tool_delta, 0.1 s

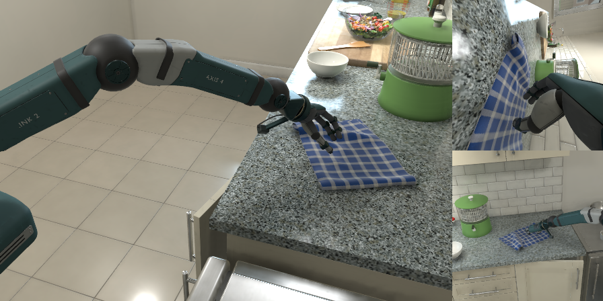R 270 557 893, 62 75 -24, 43 -6 90, 44, tips 15 18 124, 21 77 125, 4 76 125. Camera 1523, 0 55 84, 100 -1 0

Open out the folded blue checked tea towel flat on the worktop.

R525542474495502497493t500503500i500496500m500497500
